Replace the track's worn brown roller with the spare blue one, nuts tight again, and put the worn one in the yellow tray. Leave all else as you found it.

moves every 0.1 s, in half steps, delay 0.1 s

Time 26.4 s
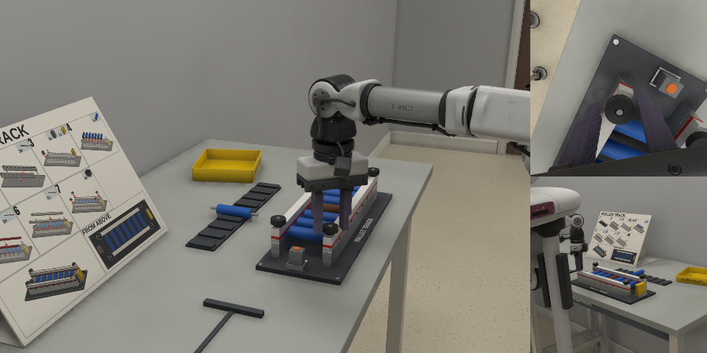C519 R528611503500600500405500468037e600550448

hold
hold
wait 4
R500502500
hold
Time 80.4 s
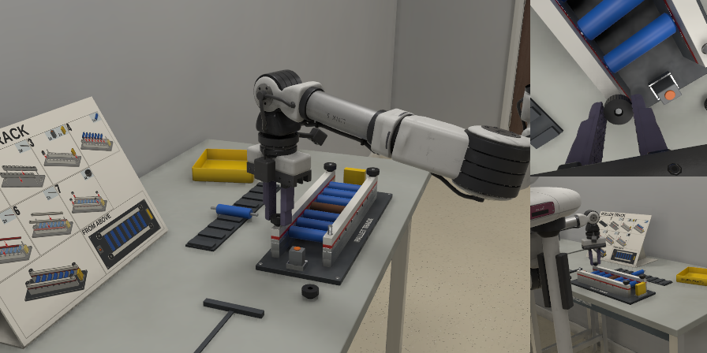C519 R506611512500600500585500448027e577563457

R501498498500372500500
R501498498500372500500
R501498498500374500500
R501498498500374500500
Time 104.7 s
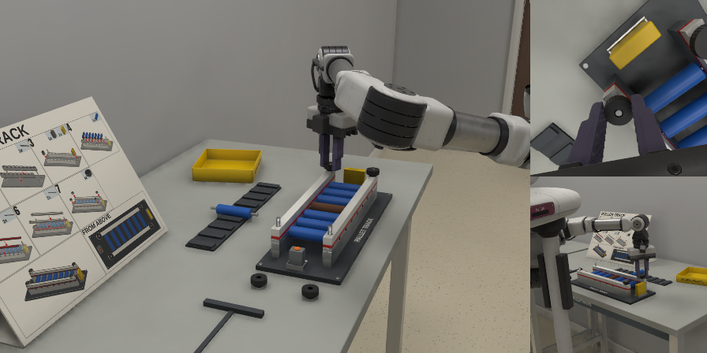C519 R537612586499600500579501439026e550556497

R501502498500372500500
R501502496500372500500e504488499
R501500496500372500500e501500498
R501500496500374500500e498504499
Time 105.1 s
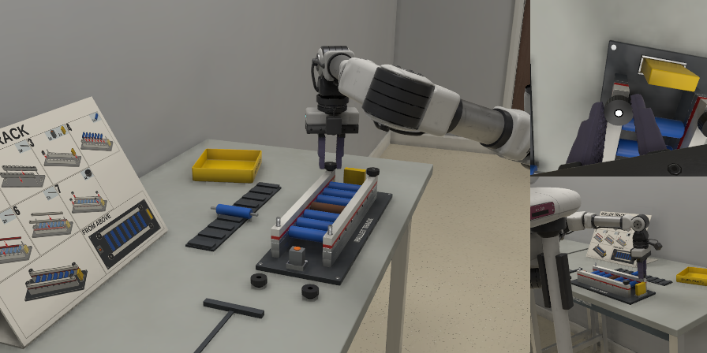C519 R536611587500600500597500523026e552552497

R503500497500374500500e500500500
R503500497500372500500e502496501
R501500496501372498500e498508499
R503500497499374498500
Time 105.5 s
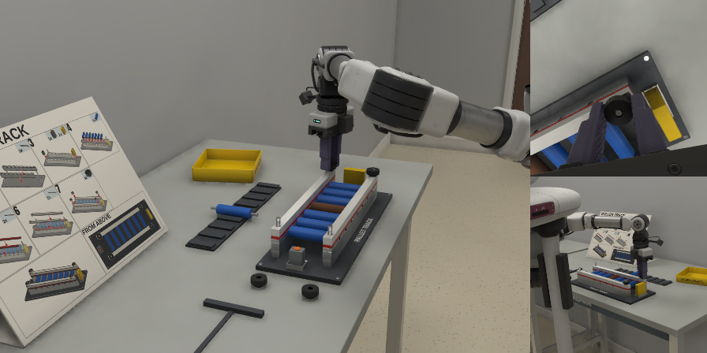C519 R536611587499600500544500590026e552552497

R503500497499374498500e498504499
R503500497501372498500e500502500
R503500497501372498500e500502500
R502500499500374500500e498506499
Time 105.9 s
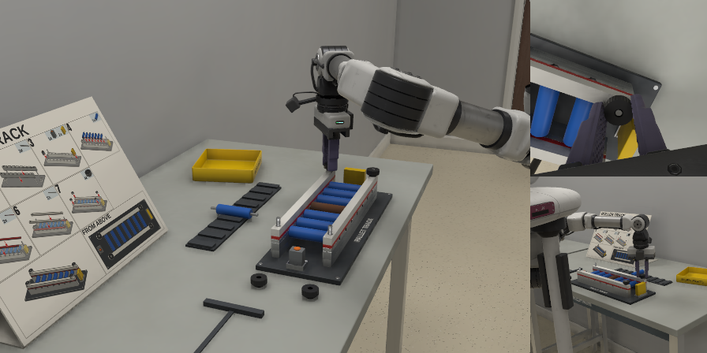C519 R536611586500600500458500591026e552552497

R502500499500380500514
R502500499501418498511
R502500499501462498500
hold
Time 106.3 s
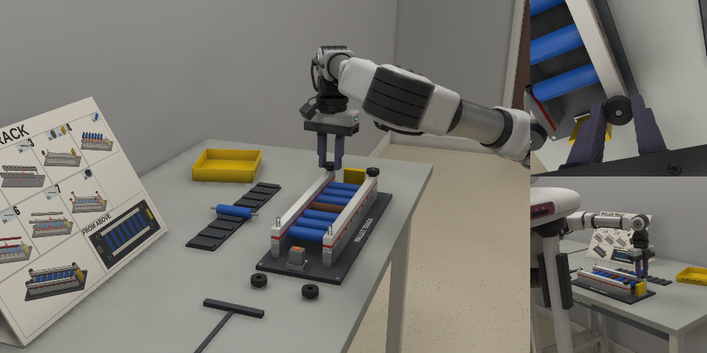C519 R536611586500600501410500543026e552551497

hold
hold
hold
hold
hold
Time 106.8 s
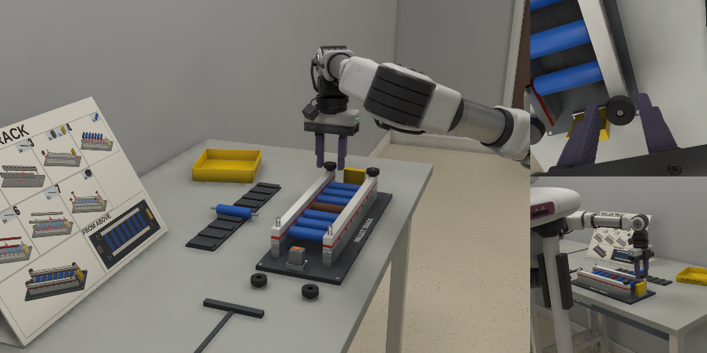C519 R536611586501600501409500542037e552551497

R500500500500548500500
R500500500500598500500
R500500500500626500500e485542500
R500500500499628502500
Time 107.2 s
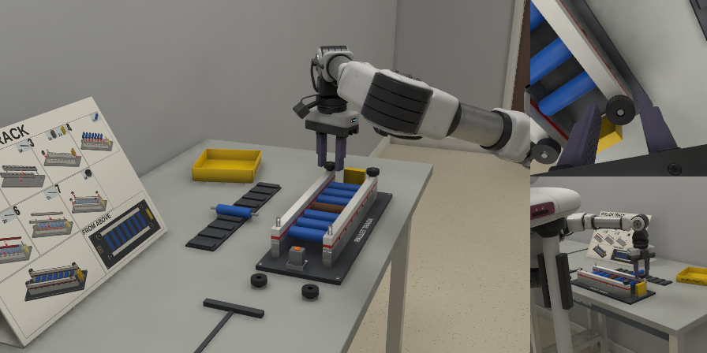C519 R536611586501600500444500583037e551556497

R500502500499626502500
R500500500500626500500
R500500500500628500500
R500500500500628500500e491536502
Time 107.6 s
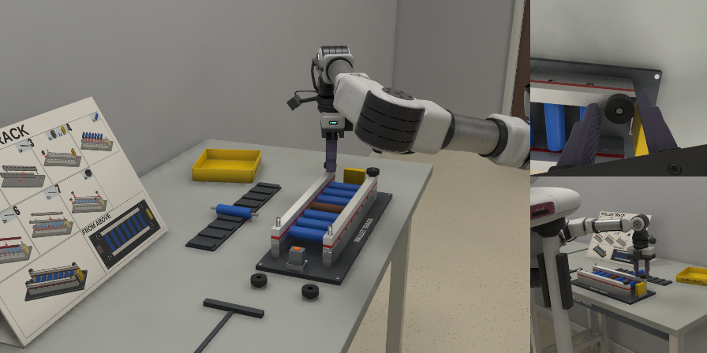C519 R536611586500600500528500596037e549562497

R500502500500628500500
R500502500500626500500
R498500499500626500500e500500500
R500500500500626500500e502492501
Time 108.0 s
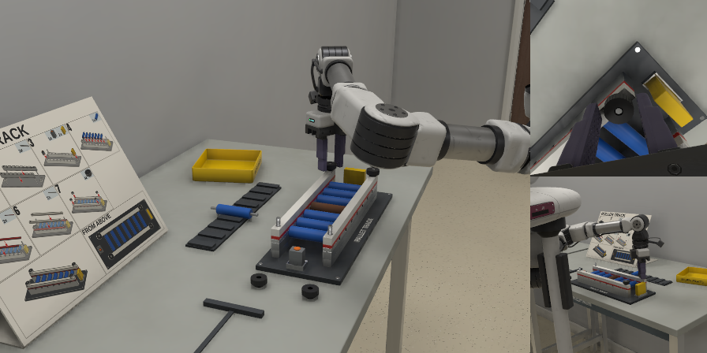C519 R536612586500600500592500539037e548567497

R500498500500628500500
R500500500500628500500
R500500500500628500500e501496498
R502500501500626500500
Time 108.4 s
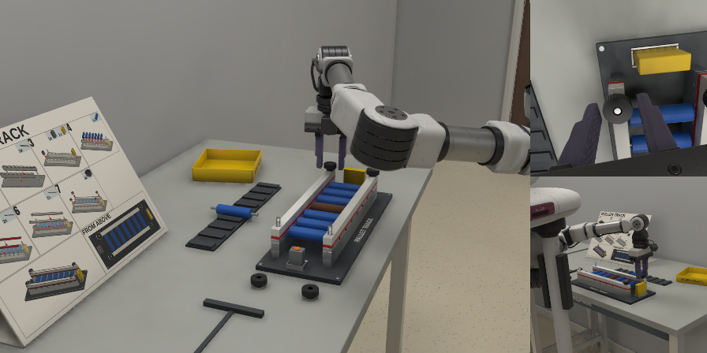C519 R536612586500600500588500453037e547568497

R502500501500626500500
R500502500500628500500e501502498
R498500499500628500500e504482499
R500498500500628500500
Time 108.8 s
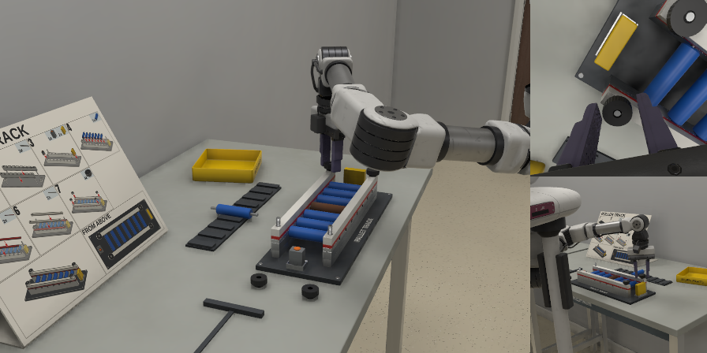C519 R537612586500600500519500402037e548566497

R500500500500626500500
R500502500500626500500e500498500
R500500500500626500500
R500498500500620500482
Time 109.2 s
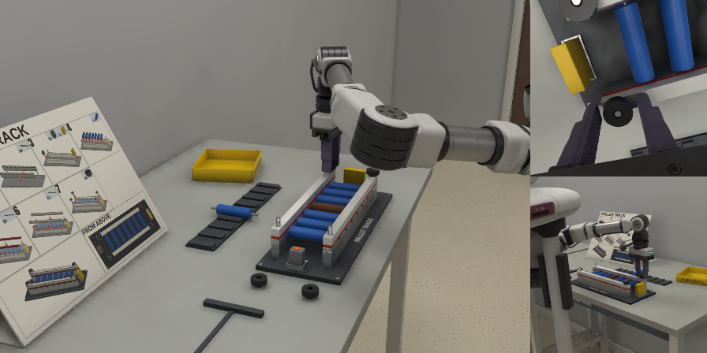C519 R536611586500600500436500423037e548567497

R499502502500582500500
R498502501500538500500
R500500500
hold
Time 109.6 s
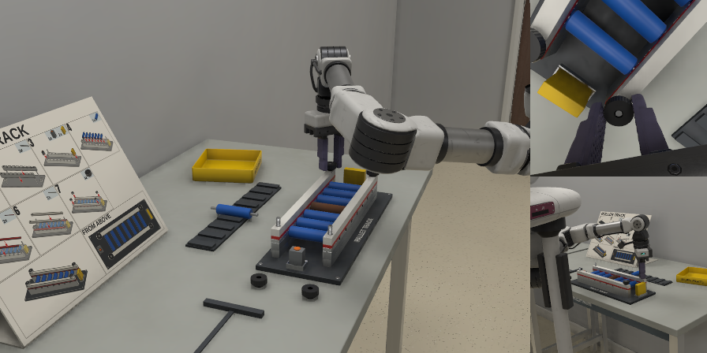C519 R536612586500600501412501452027e547569498

hold
hold
R500498500500500500490
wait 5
R500496500
hold
hold
R500496500500452500500
R500496500500402500500
R500496500500374500500
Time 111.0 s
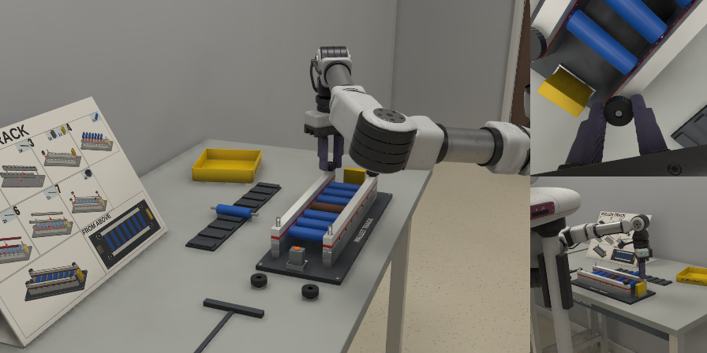C519 R536612586500600501424501435027e547567497

R500496500500374500500
R500496500500372500500e509462496
R501496498500372500500
R501496498500372500500
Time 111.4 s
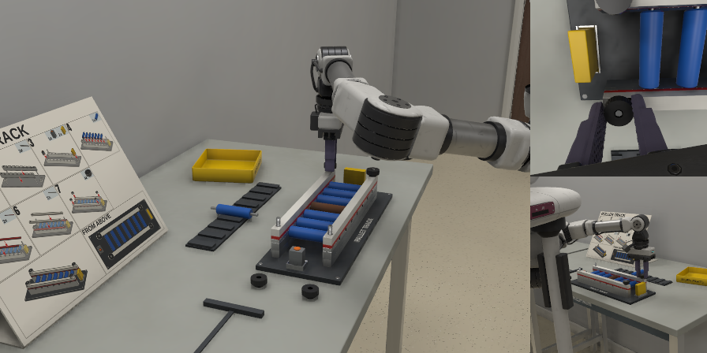C519 R537612586500600501503501400027e549560497

R501496496500374500500
R501496498500374500500
R501496498498372499500
R501496498498372499500e506482502
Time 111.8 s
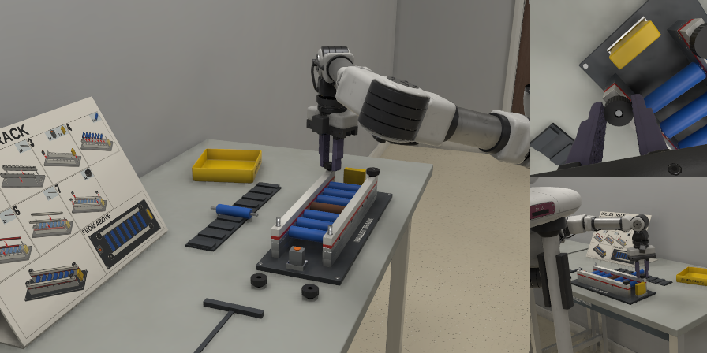C519 R537612586499600500579501439027e551553497

R501496498500372500500e504492501
R501496496500374500500e502498501
R501496496500374500500e500498500
R501496496500372500500e502494501
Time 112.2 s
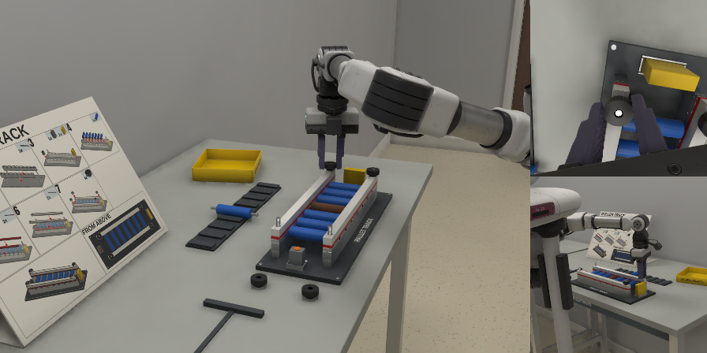C519 R536612587499600500597501522027e552552497

R501496496500372500500e498504499
R501496496501372498500
R501496496501374498500e499506498
R503496497500372500500e501502498
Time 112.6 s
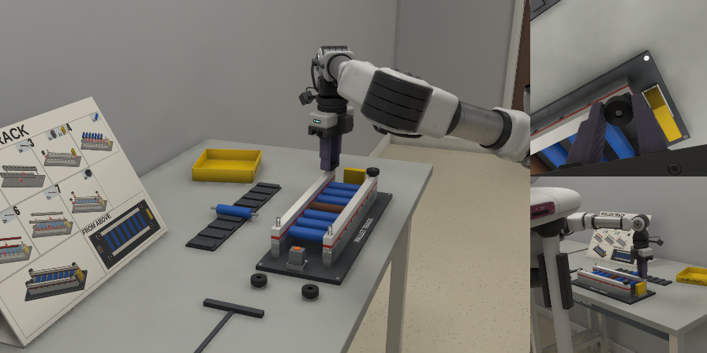C519 R536612587500600500544500590027e552552497

R503496497500372500500e498508499
R503496497501372498500e501502498
R503496497501374498500
R503496497500374500500e501500498
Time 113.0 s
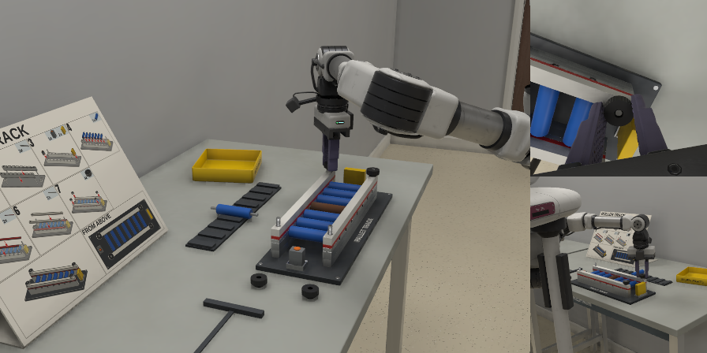C519 R536611586500600500458500591027e552552497

R502496499500380500514
R502496499500418500510e500500500
R502496499500462500500
hold
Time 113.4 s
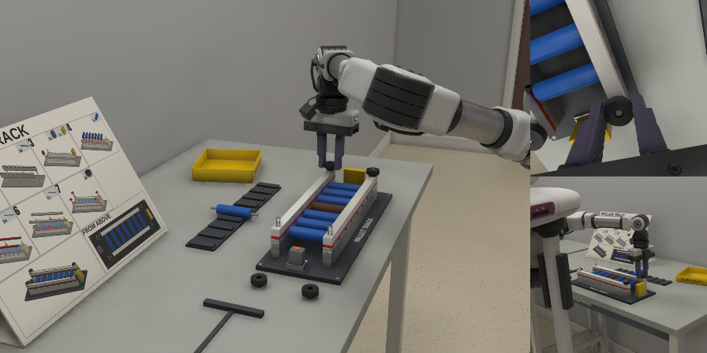C519 R536611586500600500410500543027e552552497

hold
hold
hold
hold
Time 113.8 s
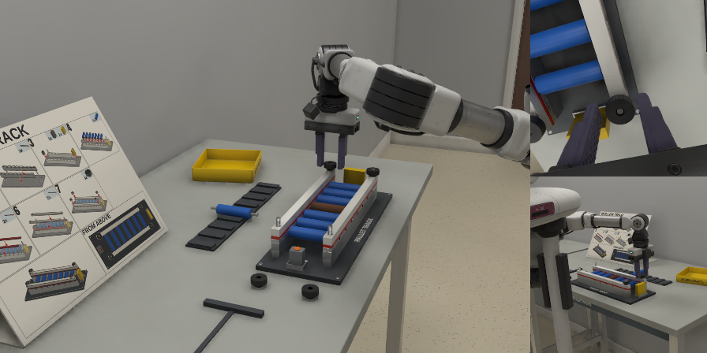C519 R536611586500600501409500542037e552551497

hold
hold
R500502500
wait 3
R500500500500548500500
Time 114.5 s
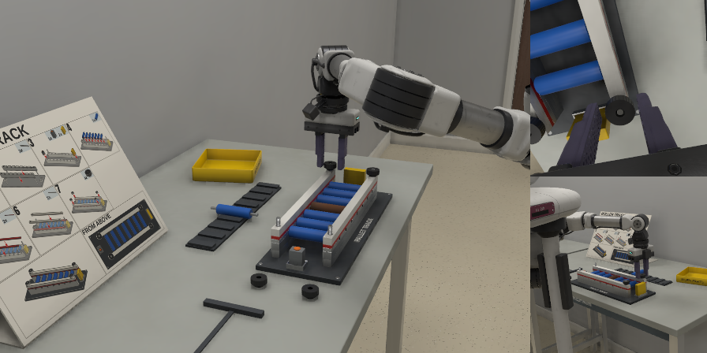C519 R536611586500600501409500542037e552552497

R500500500500598500500
R499500502500626500500
R499500502500628500500
R500500500500626500500
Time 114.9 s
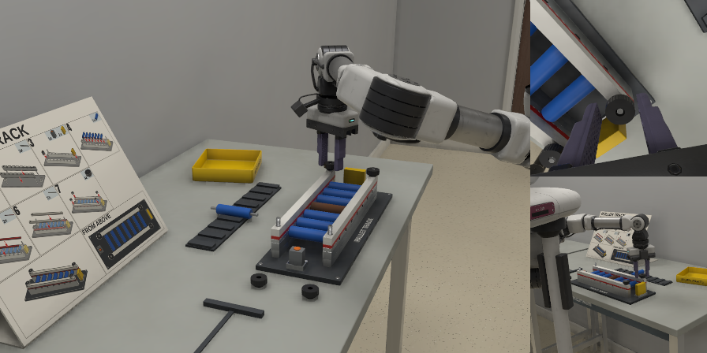C519 R536611586500600500453500588037e550558497

R500500500500626500500e489538503
R500502500500628500500
R500502500500628500500
R500500500499626502500
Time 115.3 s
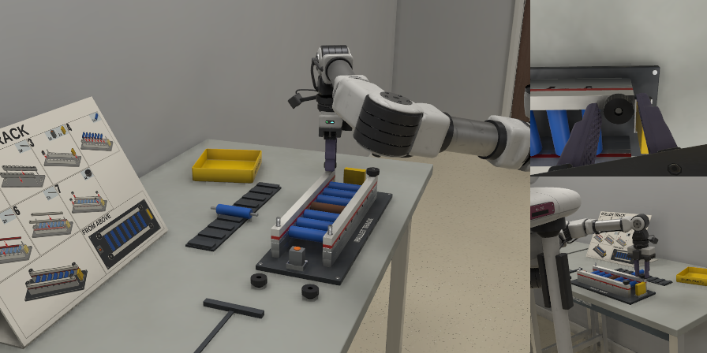C519 R536611586501600500539500592037e548564497

R500500500500626500500
R500500500500628500500e500500500
R500500500500628500500
R500498500500628500500
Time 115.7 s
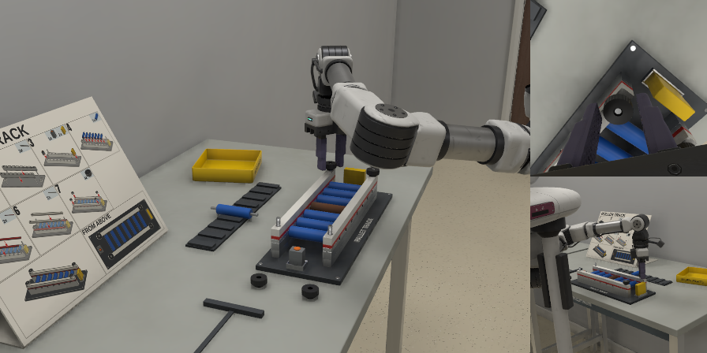C519 R536611586500600500596500528037e548566497

R500502500500626500500e500500500
R500502500500626500500e503488497
R500498500500626500500
R500500500500628500500
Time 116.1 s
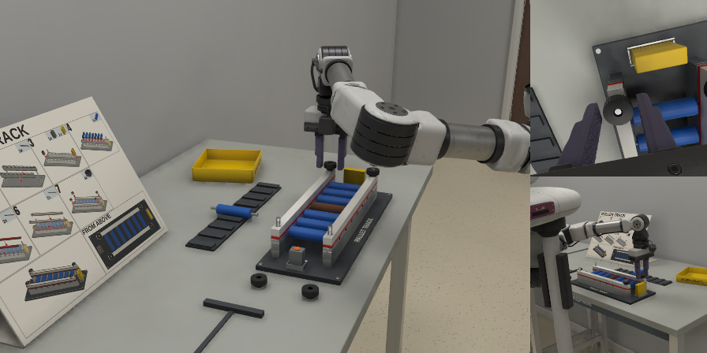C519 R537611586500600500583500444037e548566497

R500502500500628500500e501500498
R502500501500628500500e502488499
R502496501500626500500
R500500500500626500500e499502502
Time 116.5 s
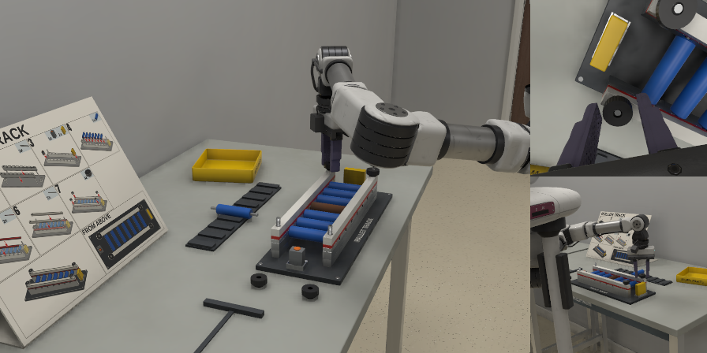C519 R537611586500600500508500400037e548567497

R498502499500628500500e502492501
R498500499500628500500
R500498500500620500482
R500500500500580500500
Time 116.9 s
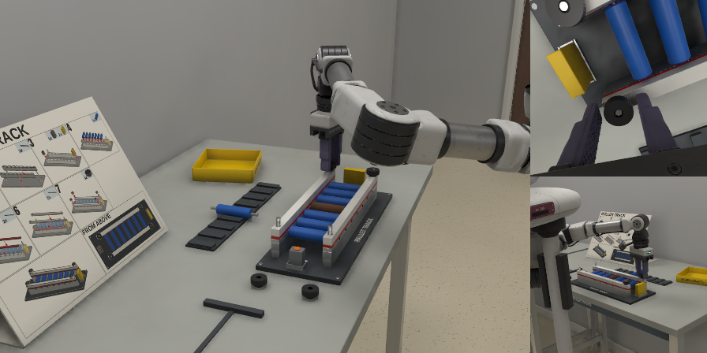C519 R536611586500600501428501430037e547568498

R500500500499538502500
hold
R500500500500502500500
hold
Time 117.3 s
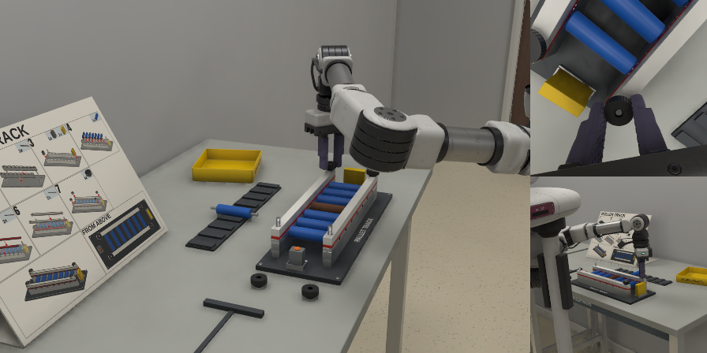C519 R536611586500600500412500452026e547569498

hold
R500500500500500500492
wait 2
R500500500500450500500
R500500500500402500500
R500500500500374500500
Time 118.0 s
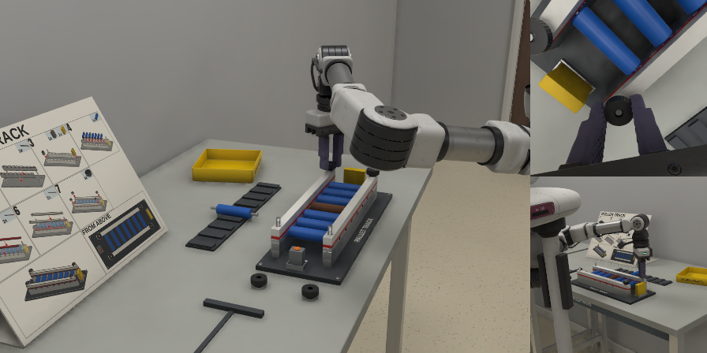C519 R536611586500600500432500427026e548567498

R500500500500374500500
R498500499500372500500
R498500499500372500500
R499500498500372500500
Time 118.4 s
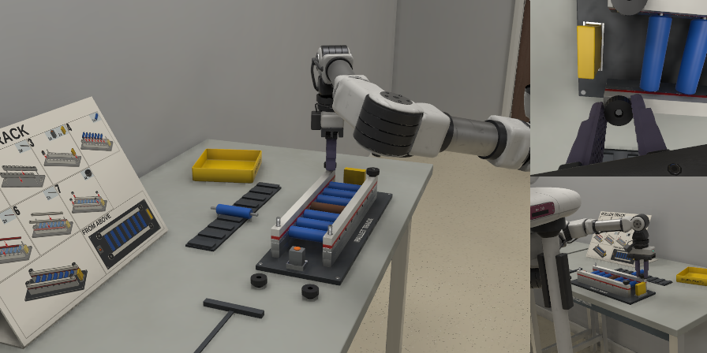C519 R537611586500600500514500401026e549561497

R499500498500372500500
R499500498500372500500
R499500498500374500500
R499500498500374500500e509474498
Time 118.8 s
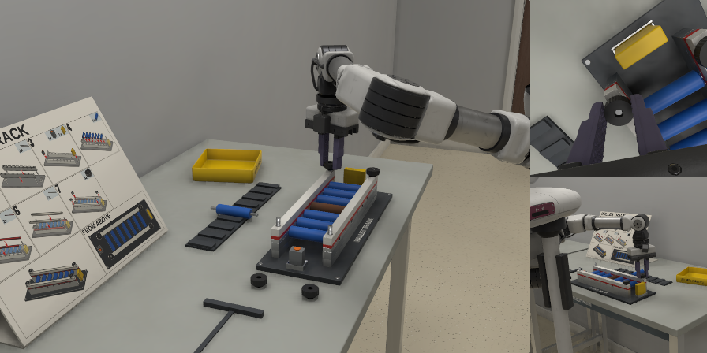C519 R537611587500600500585500448026e551554497

R499500496500372500500e503494497
R499500496499372502500e502494499
R501500496500372500500e501502498
R501500496500372500500e502494499
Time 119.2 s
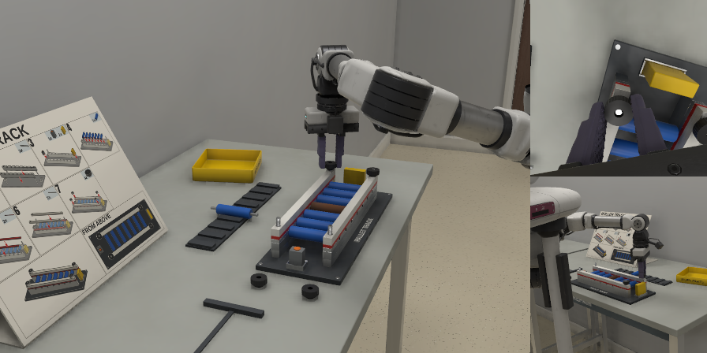C519 R536611587500600500597500523026e552552497

R501500496498372499500e498508499
R501500496498374499500e499502502
R503500497498374499500e502496501
R503500497498372499500e500498500
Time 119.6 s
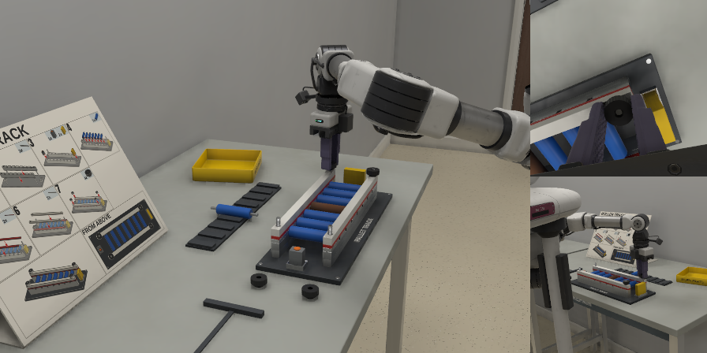C519 R536611587500600500534500594026e552552497

R503500497498372499500
R502500499499374498500e496508499
R502500499500374500500e500500500
R502500499500372500500e498506499
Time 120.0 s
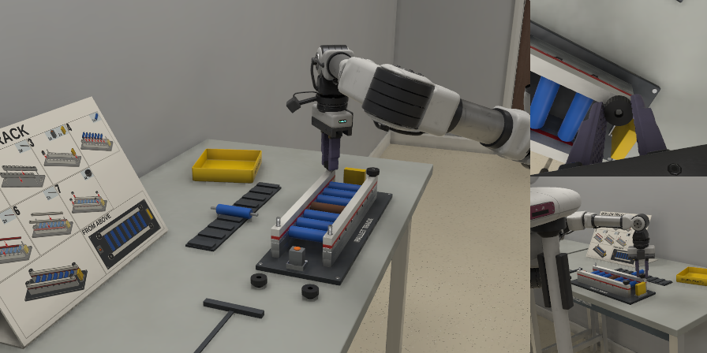C519 R536611586500600500449500586026e552552497

R502500499500380500514e500502500
R502500501501420498511
R502500501501462498500
hold
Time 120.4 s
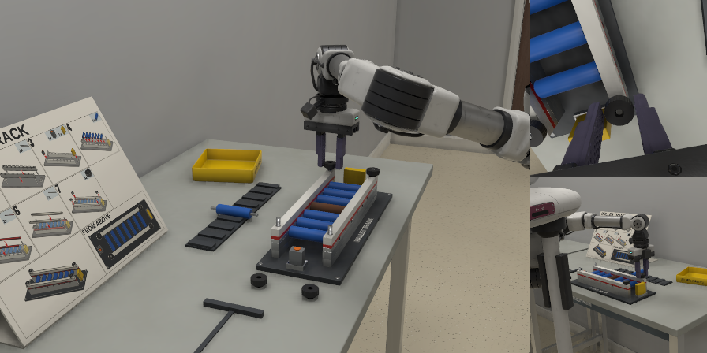C519 R536611586501600501409500543040e552552497

hold
hold
hold
hold
R500500500500550500500
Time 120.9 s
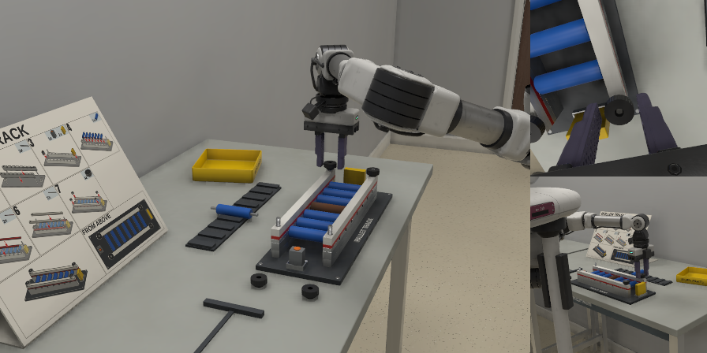C519 R536611586501600501409500542037e552552497

R500500500500598500500
R500500500500626500500e485542500
R500502500500626500500
R500502500500628500500
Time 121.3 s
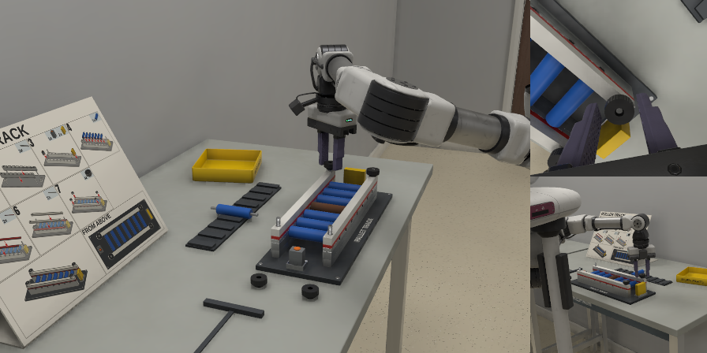C519 R536611586501600500463500593037e549559497

R498502499500626500500
R500500500500626500500
R500500500500628500500
R500500500500628500500e493532504
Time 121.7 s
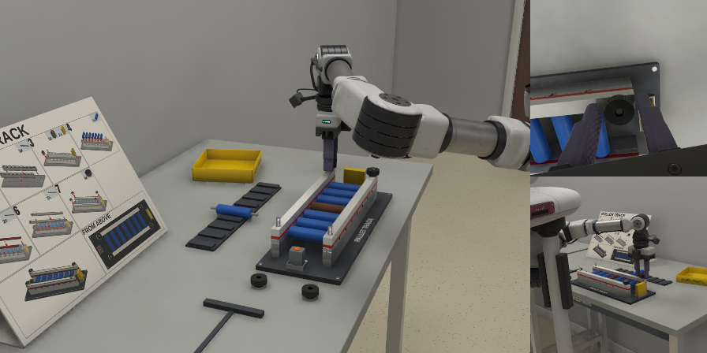C519 R536611586501600499549500587037e548564498

R500500500500628500500e498512501
R500500500502626501500e503494497
R501498498500626500500
R502500499500628500500
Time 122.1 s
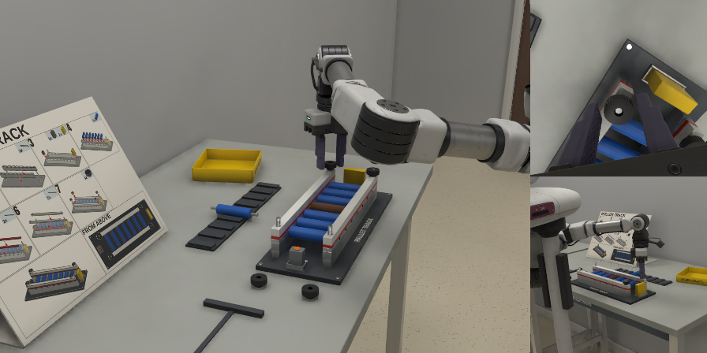C519 R536611586500600499598500518037e548566497

R500500500500628500500e501498498
R500500500500628500500
R500498500500626500500
R500502500500626500500e498510499
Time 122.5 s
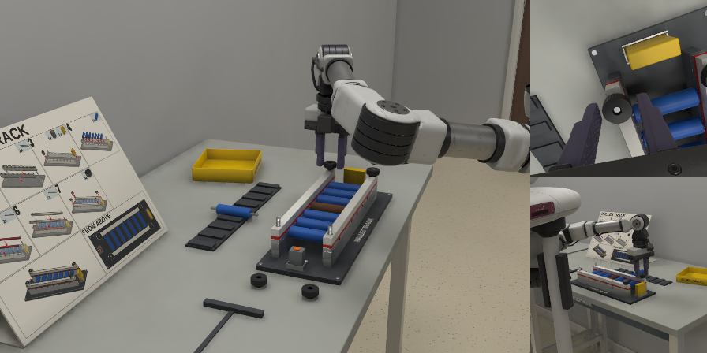C519 R537611586499600500576500435037e547567497

R498502499500626500500e502490499
R500500500500628500500
R502500501500628500500
R500500500500628500500e502492501
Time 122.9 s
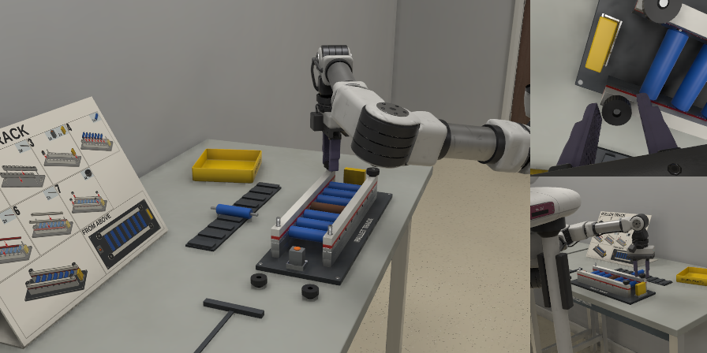C519 R537611586500600501497501400037e547568497

R500498500500626500500
R500498500500626500500
R499500502500620500463
R498500499500582500500
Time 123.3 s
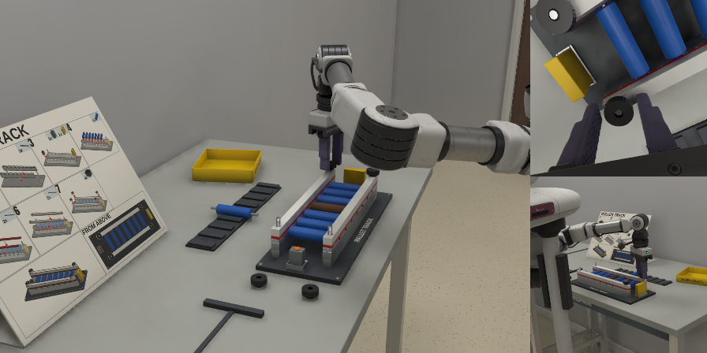C519 R536611586500600501422501438037e547569498

R500500500500538500500
hold
hold
hold
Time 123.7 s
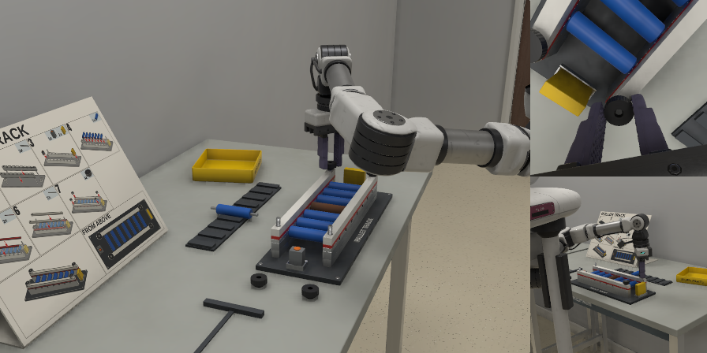C519 R536611586500600501412501452027e547570498

hold
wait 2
R500500500500450500500
R500500500500402500500
R500500500500374500500
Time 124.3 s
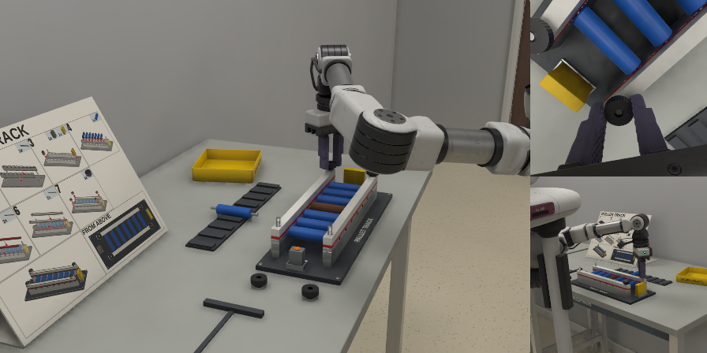C519 R536611586500600501432501427027e547568497

R500500500498372499500
R500500500498372499500
R501500498500372500500
R499500498500372500500
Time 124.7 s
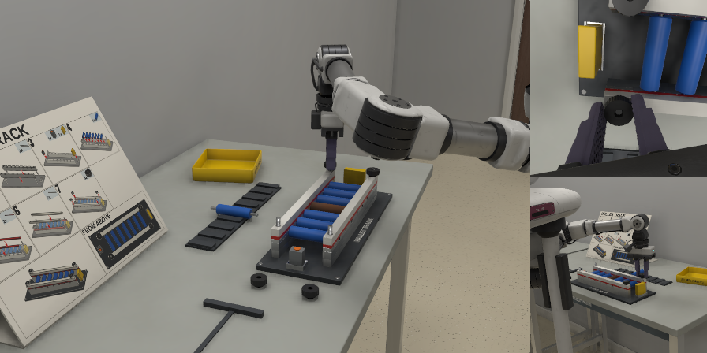C519 R537611586500600501514501401027e549562497

R499500498498372499500
R499500498498370499500
R501500498500370500500
R499500496498372499500
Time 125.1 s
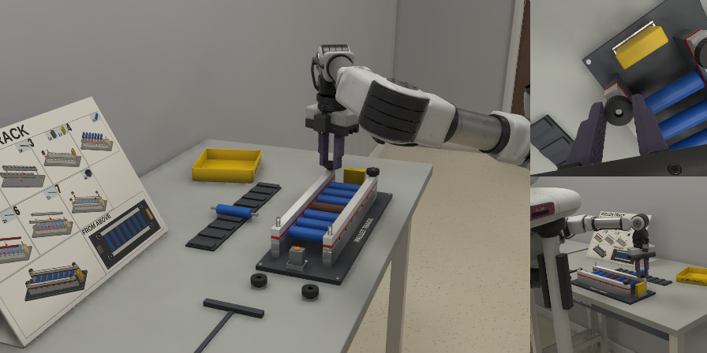C519 R537611587499600500586501450027e551555497

R499500496498372499500e504486501
R501500496498372499500
R501500496498372499500e498504499
R501500496500372500500e500500500
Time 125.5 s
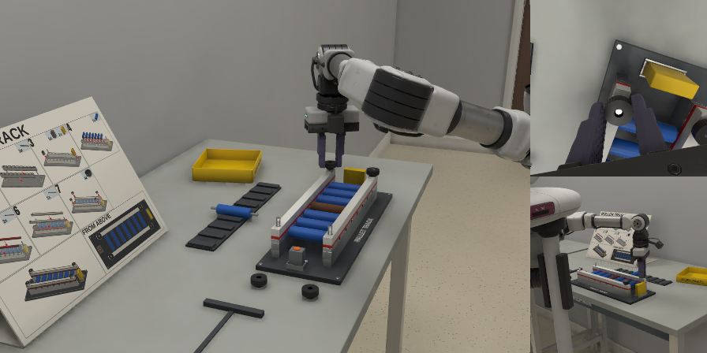C519 R536611587499600500594501535027e552552497

R501500496501372498500e498508499
R503500497501372498500e500502500
R503500497499372498500
R503500497501372498500e500500500
